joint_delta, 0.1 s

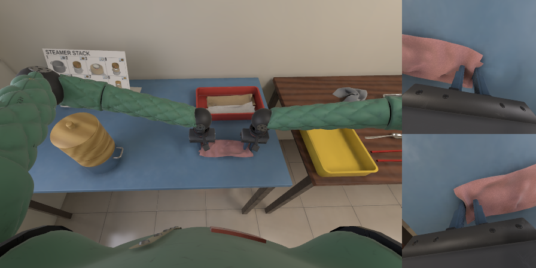R joints 74 54 -111 119 63 -63 75, 568 -227 13, 0 6 -100, 3 100 6, 21. L joints 73 29 -110 113 64 -68 90, 571 -11 13, 0 -6 -100, 2 100 -6, 22. Torso joints 805. Base. Head 0 55. Camera 135 -3 753, 57 0 -82, 0 -100 0

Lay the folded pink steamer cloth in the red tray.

R497497501500496505503497 L498498502500499502501493 B500500500
